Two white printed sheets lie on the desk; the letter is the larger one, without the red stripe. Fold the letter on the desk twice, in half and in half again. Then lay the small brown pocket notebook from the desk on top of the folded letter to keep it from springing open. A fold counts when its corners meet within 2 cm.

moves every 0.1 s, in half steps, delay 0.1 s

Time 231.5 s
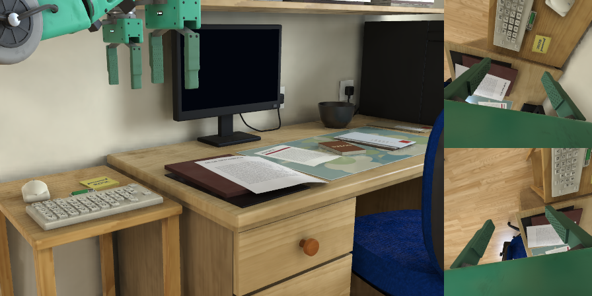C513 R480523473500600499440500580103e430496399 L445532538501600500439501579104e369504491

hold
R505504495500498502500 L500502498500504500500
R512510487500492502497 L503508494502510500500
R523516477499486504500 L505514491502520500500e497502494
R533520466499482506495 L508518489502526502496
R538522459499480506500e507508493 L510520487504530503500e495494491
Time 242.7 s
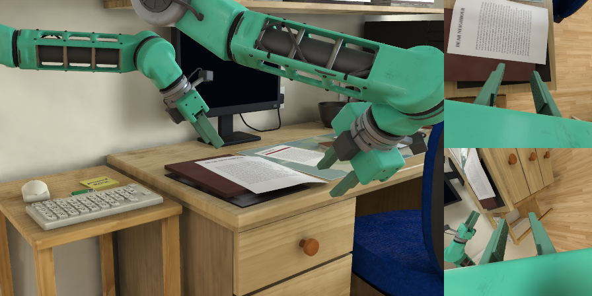C513 R544560449468570564531571437040e482485443 L497565524552582524542500409050e373497485

B533493554
B527494544
B520495533
B513497522
B506499510
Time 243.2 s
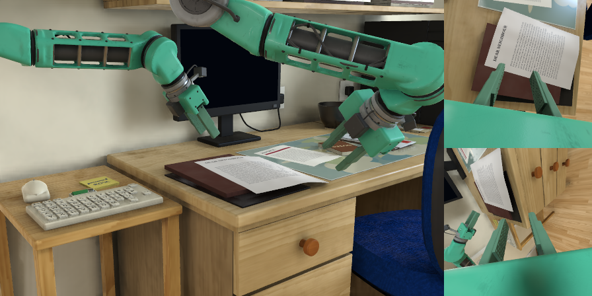C513 R552560483458570557542571443040e493485469 L493565549547582533556500417050e378497490

hold
hold
hold
hold
hold
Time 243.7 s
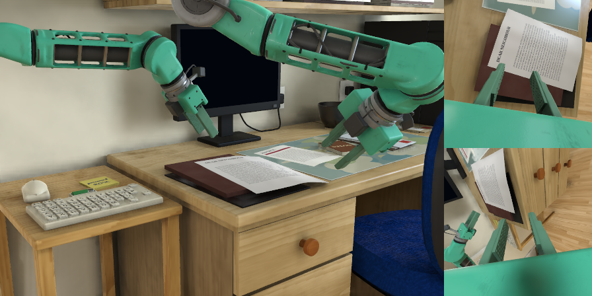C513 R552560484458570557542571444040e493485471 L493565550547582533557500418050e378497490

hold
R500506500502500502500 L502508502
R498512502504500503500 L503516504
R496518503507500505500 L505526509
R493524505509500507500 L507530511
R493528505511500508500 L506540513
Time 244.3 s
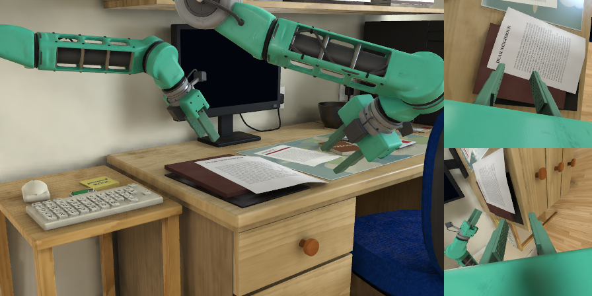C513 R551563485456567560540574446040e495486471 L493568551547582533557500418050e380497491

R491530505511500508500 L510542515
R491532505511500509500 L508544515
R491534507511500509500 L508542513
R493532507511500508500 L509542511
R491534505511500508500 L507538511
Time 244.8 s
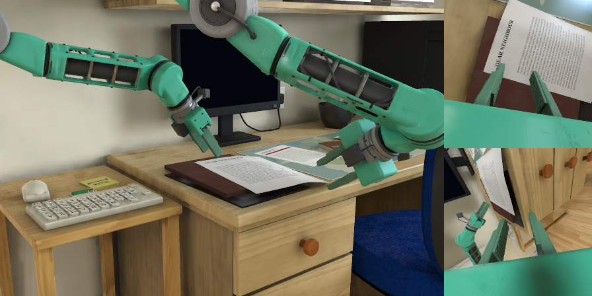C513 R549571486451557566534582454040e501490469 L496579555547582533557500418050e384499494

R491534505511500509500 L505530511
R493532505513502510500 L503520506
R493530505513502508500e525524491 L502514502e504500503
R494532503511500508500 L500510500
R492532503509500507500 L498508500
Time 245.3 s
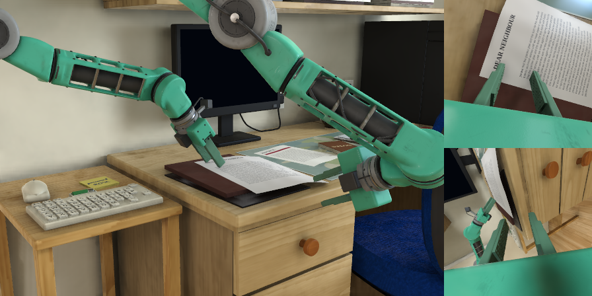C513 R547580488447545572527589464040e509494466 L497586557547582533557500418050e388500496

R496526503509500507500 L502504500
R496520503507500505500 L502506500
R498514502506500503500 L500508500
R498508502
hold
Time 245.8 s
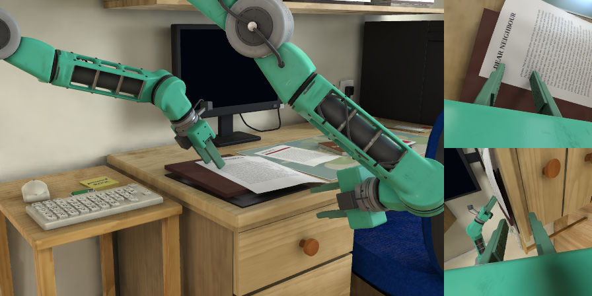C513 R546585488445537575522593471040e516498464 L497586557547582533557500418050e388501496

hold
hold
L497508496
L495508489
L494508481498498502500
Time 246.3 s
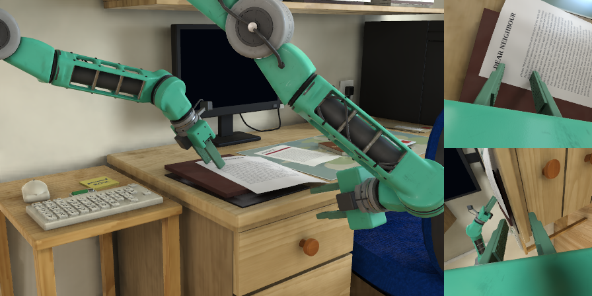C513 R546585489445537575522593470040e516498464 L497586557547581533557500418050e388501496

L493508475
L494508471500496502500
L492508467500496502500
L492508465498496500500
L492508467498496500500
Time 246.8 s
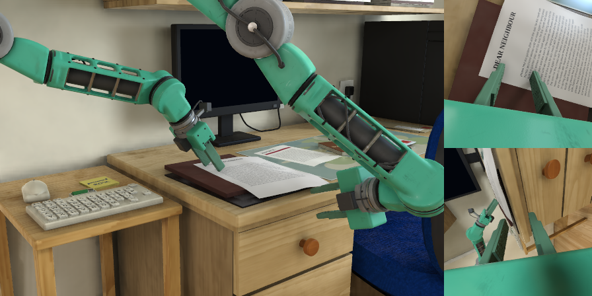C513 R546585489445537575522593470040e516498464 L496586551546582535559500420049e386501494

L492508467500496502500
L490508466500496502500
L492508467498496502500
L492508467498496502500
L492508467
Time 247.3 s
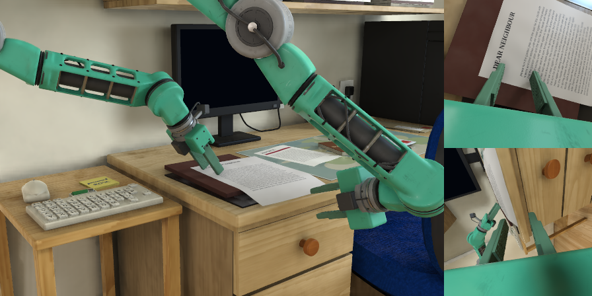C513 R546585488445537575522593470040e516498464 L496586543545581536562500422050e383501492

L492508467500496502500
L492508467
L492508469498496502500
L490508468498496502500
L490508466
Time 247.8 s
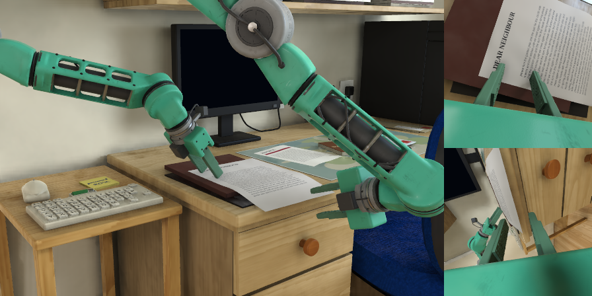C513 R546585489445537575522593470040e516498464 L495586536544582538565500424050e381501491

L490508468500496502500
L491508473
L493508479
L494508483498498502500
hold
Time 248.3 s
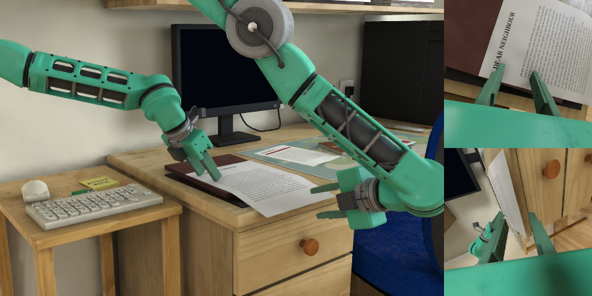C513 R546585489445537575522593470040e516498464 L494586530543582539567500425049e379502490

L495508493
hold
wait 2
R495508505502500502500
R492514515505500505500
R489516519507500507500
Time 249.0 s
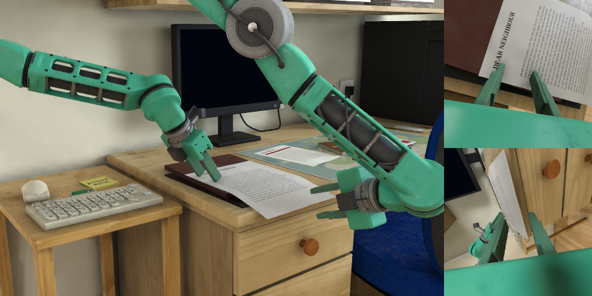C513 R546586489445536575522593471040e517498464 L494586529543582539567500426050e379502490

R491514519507500507500
R489514519507500505500
R489514521507500505503
R485510520506500503503
R483506522502500500497
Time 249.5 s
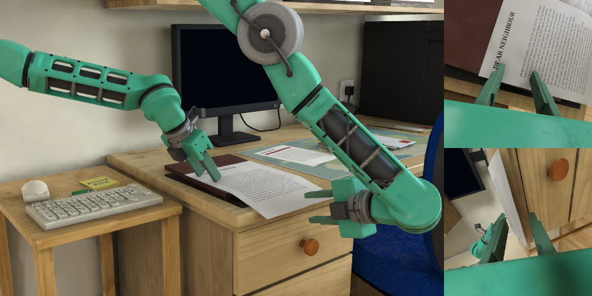C513 R543590494442528577516596477040e521501464 L494586529543582539567500426050e379502490

R481504524
R481504524500500500493
R481504524
R483502522500500500486
R486498514
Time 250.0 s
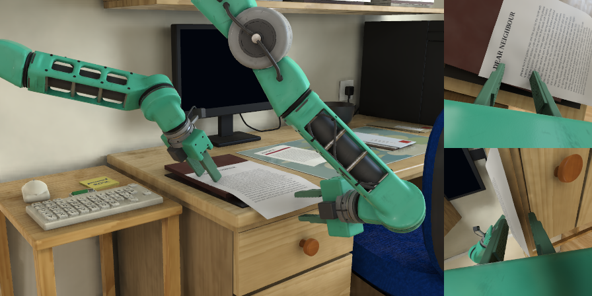C513 R539591500442527577516596478036e516503466 L494586529543582539567500426049e379502490

R495492505500500500491
R498490502
R500492502500500500476
R496492501
R500492502
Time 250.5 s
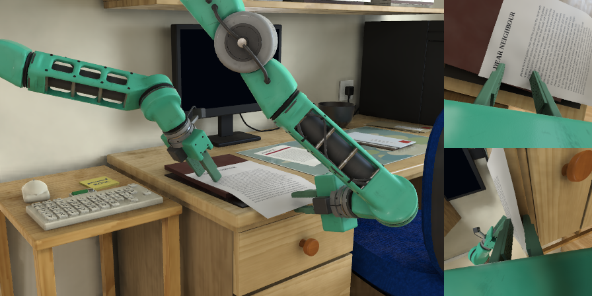C513 R537589503442527577516596478017e511504468 L494586529543582539567500426050e379502490

R498492502
R498492502
R498492500
R498492502
Re479512505
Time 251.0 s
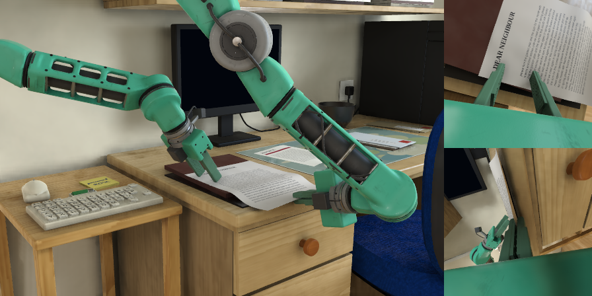C513 R537587503442527577516596478001e509504469 L494586529543582539567500426049e379502490

hold
Re488508500
hold
hold
hold
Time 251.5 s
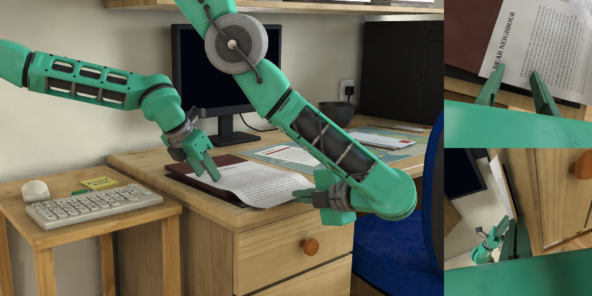C513 R537586503442527577516596478001e507505469 L494586529543582539567500426050e379502490

hold
hold
R498500498
hold
R498500498
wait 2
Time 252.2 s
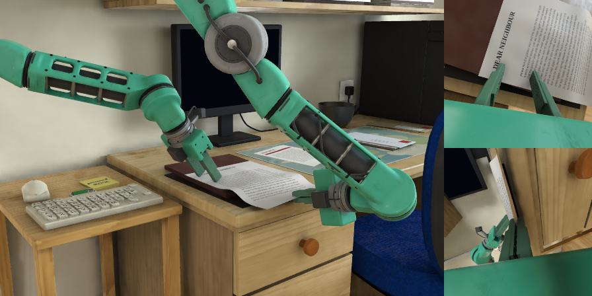C513 R536586503442527577516596478001e507505469 L494586529543582539567500426049e379502490

R498492500494500497500
R498480500491500495500
R498470500485500490500
R500466498481500487500
R500466500480500483500
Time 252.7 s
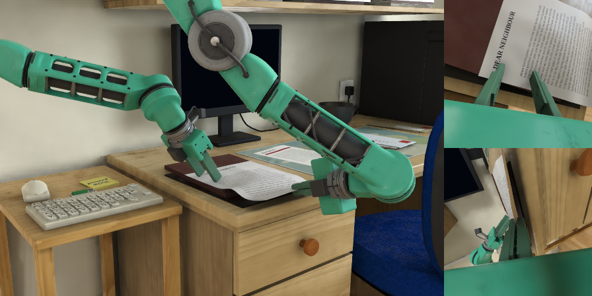C513 R536582503444537574521593470001e500504470 L494586529543582539567500426050e379502490

R498472502478500483500
R495474505476500483500
R495476507476500483500
R493478507476500483500
R493480507476500483500
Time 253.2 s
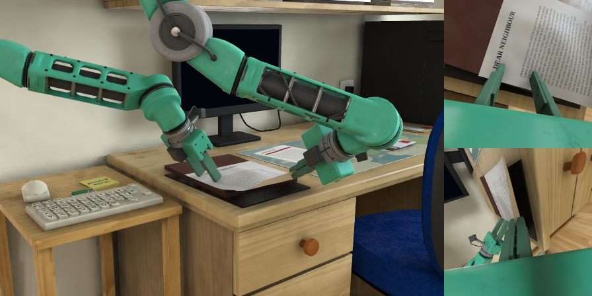C513 R535575504452559564535580452001e483500473 L494586529543582539567500426049e379502490

R493480509476500481500
R493480509476500481500
R491478509476500483500
R491478511476500483500
R490480513476500483500
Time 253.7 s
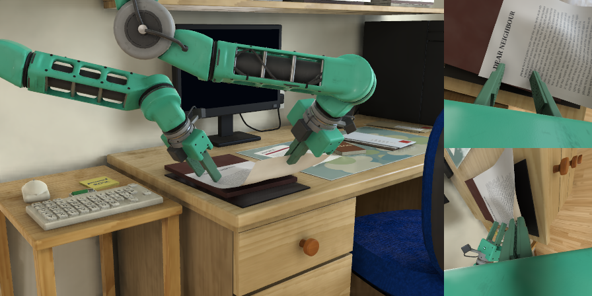C513 R533569507463579549547561437001e467499470 L494586529543582539567500426049e379502490

R490480513476500481500
R490482513476500481500
R488484515476500481500
R488484517476500483500
R488482517476500483500
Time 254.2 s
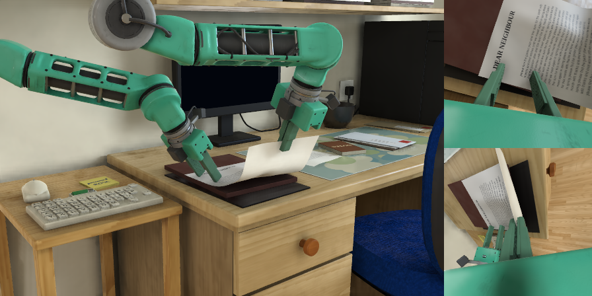C513 R530565511478593530556538426001e459495460 L494586529543582539567500426050e379502490

R488484517476500483500
R486486516476498481500
R486490518476500481500
R483492520476500481500
R485494522476500483500
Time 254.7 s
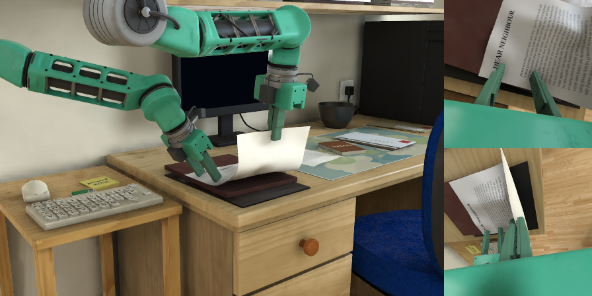C513 R527561515494599509560511421001e463493446 L494586529543582539567500426050e379502490

R483494520476500483500
R483494522476500483500
R481496522476500481500
R482500526476500481500
R481502526476500483500
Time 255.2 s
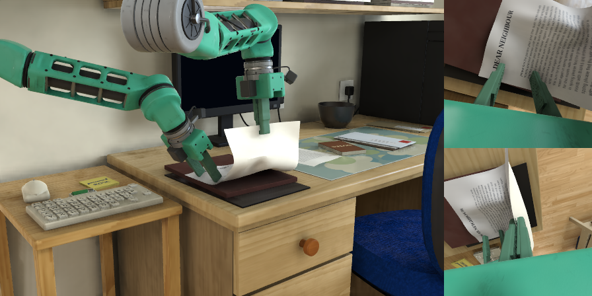C513 R522560521511599488559484421001e478495442 L494586529543582539567500426050e379502490

R483504524476500483500
R483506522478500485500
R486508518483500488500
R488504515489500491500
R493502507
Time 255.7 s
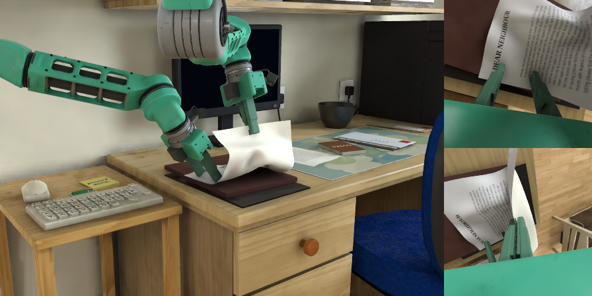C513 R518562527524593470556462426001e489498452 L494586529543582539567500426050e379502490

Re503536506
Re500536502
Re502534502
R500500500498498500500
hold
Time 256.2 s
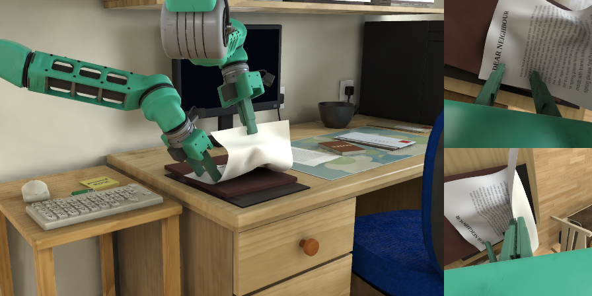C513 R517562528525592469555460426001e490498454 L494586529543582539567500426050e379502490

hold
hold
L494504497
L492500497
L493494495
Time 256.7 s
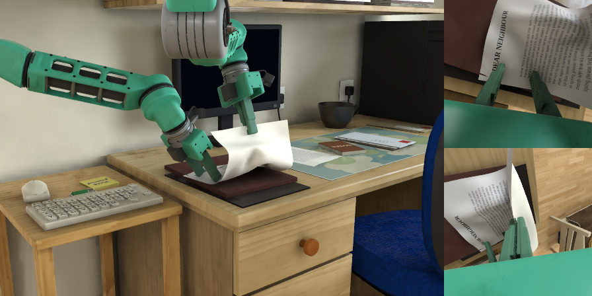C513 R517562528525592469556460427001e490498455 L494586529543582539567500426050e379502490

L495490495
L498490498
hold
hold
hold
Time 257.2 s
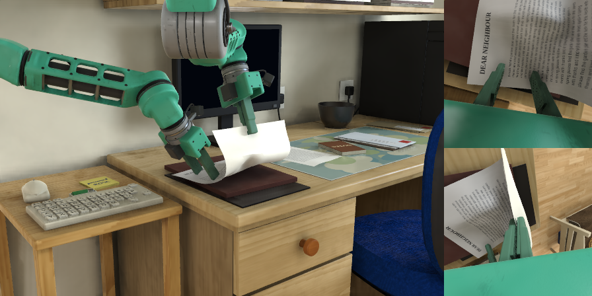C513 R517562528525592469556460427001e490498455 L492585528542582538567500426050e377501490

hold
L494500497
L487498494
L477496491
L471496488
L468494484
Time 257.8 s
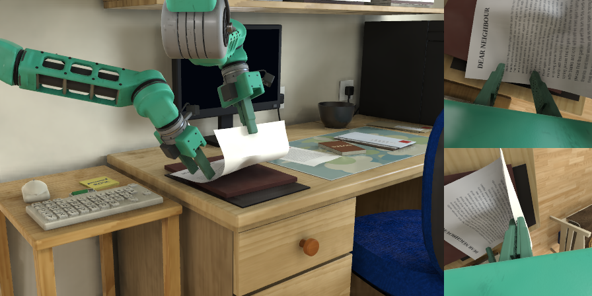C513 R517562528525592469556460427001e490498455 L489584527542582538567500426050e375501489

L466492481
L466490483
L468490484
L472490484
L474488484
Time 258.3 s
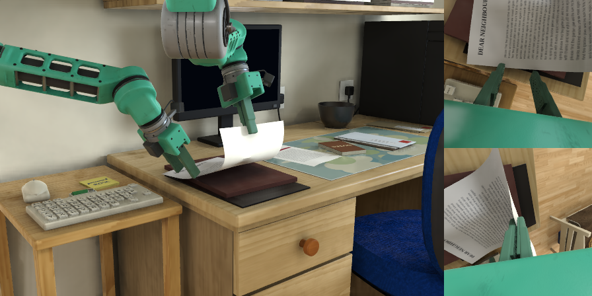C513 R517562528525592469556460427001e490498455 L481582522542582538567500426050e366499488

L479490489
L485492492
L493496495
hold
hold
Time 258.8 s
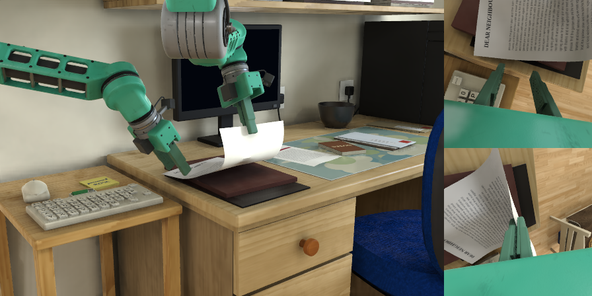C513 R517562528525592469556460427001e490498455 L477580520542582538567500426050e360498488

hold
hold
hold
hold
hold
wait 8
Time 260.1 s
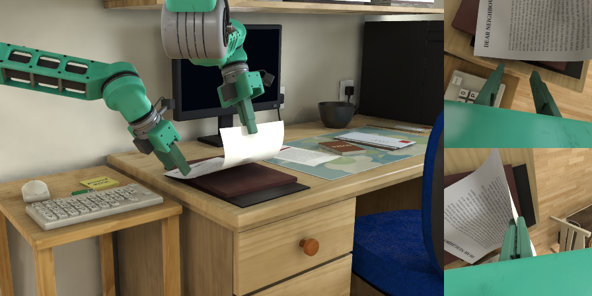C513 R517562528525592469556460427001e490498455 L477580520542582538567500426050e360498488

hold
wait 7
R500502500496498497500
R498504498495496495500
R498504498491494491500
R496506497487492488500
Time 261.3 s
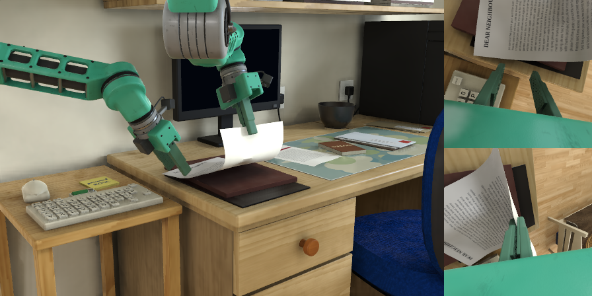C513 R517562527528590467556457429001e490498455 L477580520542582538567500426050e360498488

R496506501485490488500
R496506503485490488500
R496508503486490486500
R496510503484490486500
R493512505484488486500
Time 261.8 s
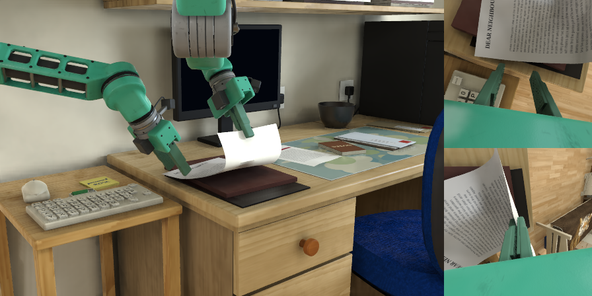C513 R516564528541581459555442441001e492498460 L477580520542582538567500426050e360498488

R493512509486488486500
R486516512488492486500
R480520518489494489500
R475522523489496489500
R472522527491498491500
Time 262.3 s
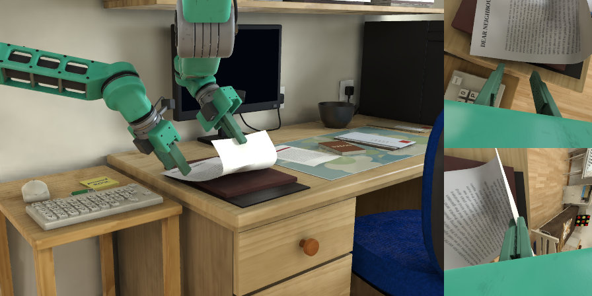C513 R513569531554570453552429453001e492499469 L477580520542582538567500426050e360498488

R472520527495498493500
R470518528497498496500
R468516528496500497500
R466514530
R466510530498500498500e486492547
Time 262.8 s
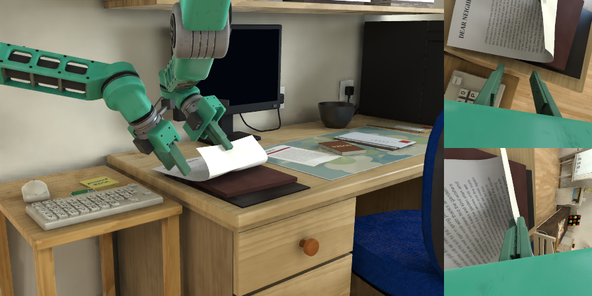C513 R505573538558565450548424457001e490500483 L477580520542582539567500426050e360498488

R466510528e484488548
R466510530
R466510532
R468510532500500500500e482494546
R468510532e482490548
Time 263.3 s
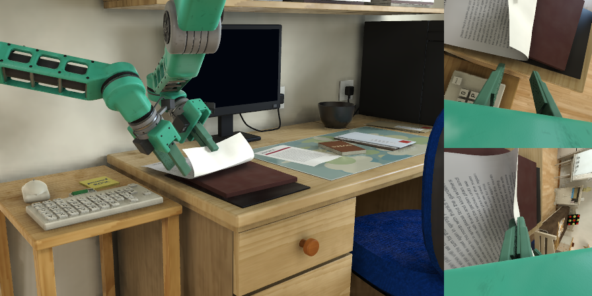C513 R496576545559563450547423458001e486498494 L477580520542582539567500426050e360497488

R468510530
R471510524
R477508519
R484506514
R491504509
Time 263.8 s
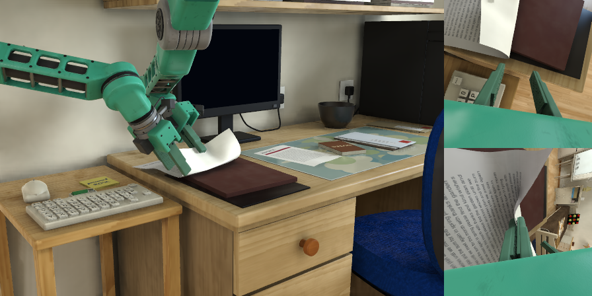C513 R489578552559563450547422458001e481496504 L477580520542582538567500426050e360498488

hold
hold
hold
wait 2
R502500500
hold
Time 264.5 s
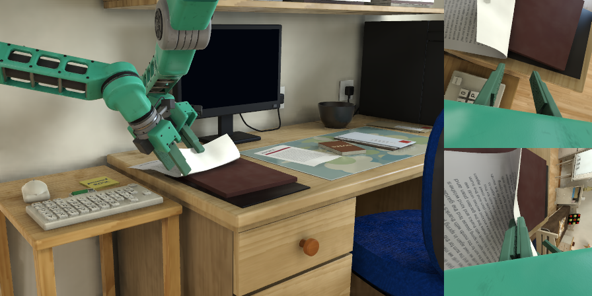C513 R488579553559563450547423458001e480496505 L477580520542582538567500426050e360498488

hold
hold
R504496497502502502500
R511490491503502504500
R518482484505504507500
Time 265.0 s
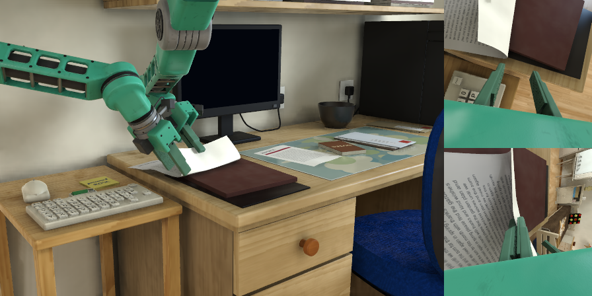C513 R489578553558565450548424456001e481497505 L477580520542582538567500426050e360498488

R521478481505504507500
R525476479507504507500
R529476478509504507500
R532478474509504509500
R532480472509506509500
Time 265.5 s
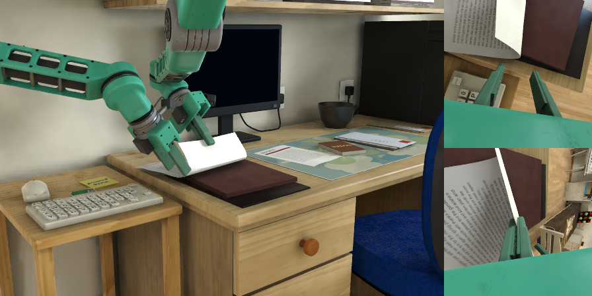C513 R495572547551572453552431450001e487497493 L477580520542582538567500426050e360498488

R530484472509506509500
R530486474509506509500
R532488472509506509500
R534490472509506507500
R534492470509506507500
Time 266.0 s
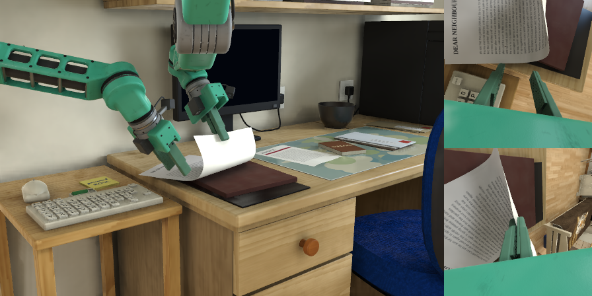C513 R503568540542580457555440441001e491497478 L477580520542582538567500426050e360498488

R532492470509506507500
R532492468509506509500
R532494468509506509500
R532494468509506507500
R532496468509506507500
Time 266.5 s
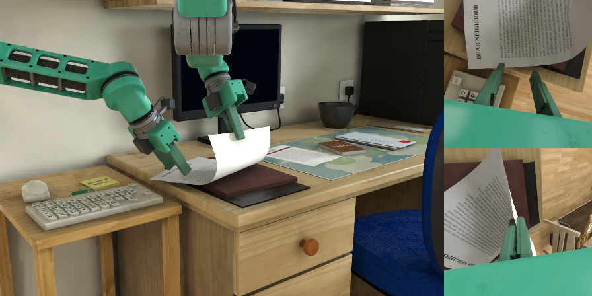C513 R512566532533587462555450434001e492497465 L477580520542582538567500426050e360498488

R534496468509504507500
R534496470509504507500
R534494470509504507500
R532496468509504505500
R533496466509504505500e476500465
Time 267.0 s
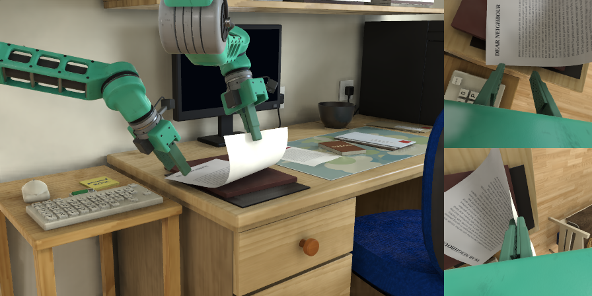C513 R521565524525591469556460428001e489496454 L477580520542582538567500426050e360498488

R531496466507502505500e474506470 Le498504500
R530498468507502507500
R528496473507502505500
R521498479505504505500
R516498484504502503500
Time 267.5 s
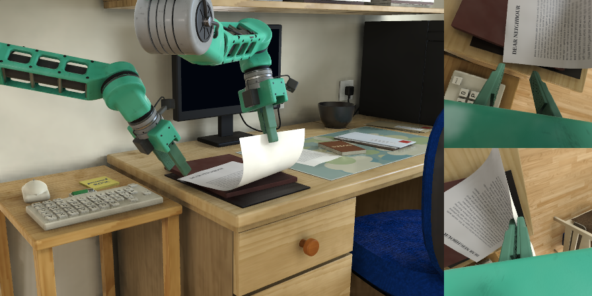C513 R528564516520595475556468424001e482496446 L477580520542582538567500426050e360498488

R509500491
R503500496502500500500
hold
hold
R500500500500502500500 L503500504503500496503
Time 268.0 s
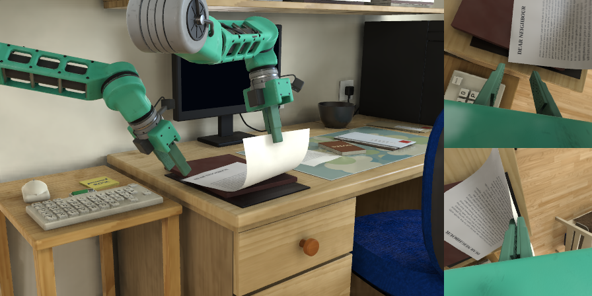C513 R530564515519595476556470423001e480495445 L477580520542582538567500426050e360498488

R500500502498504500500 L509498511505500495497
R498500502498508500500e503512506 L512498518507500493500e502500500
R497500504498510500500e501508504 L517496522509500491494e504506499
R498502502498510500500 L517500524509498489504
R498500502498512498500 L523496525512498487507
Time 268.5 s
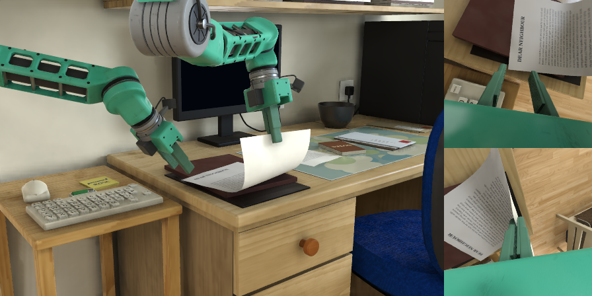C513 R529564515518595474551469420001e480497446 L480580524547577543567500426043e361499487

R497500504498512498500 L523498527512500485500
R497500504498512500500 L523498527512500485497
R497500504500512500500 L521504527512500487500
R498500502500510500500 L523504525510500487497
R498500500498508500500 L521510523509500489500
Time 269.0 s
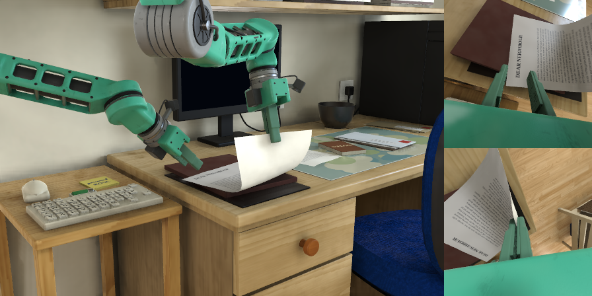C513 R529564516516594471542467416001e482497449 L486580531555567550568500426037e363502487

R498500500498506500500 L519510523509500489500
L516508518507500491500
L513506512505500495500
R500500500 L505504507
L502502502502500498503
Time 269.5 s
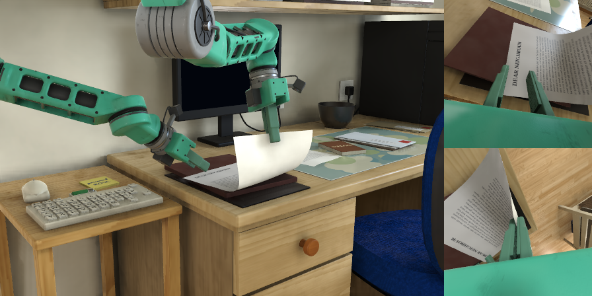C513 R529564516515594470540466415001e482498450 L490582536559559554568500426035e366505488

L500500500500500498503
L500500500500500500503
L500500500500500500503
L500500500500500500496
hold
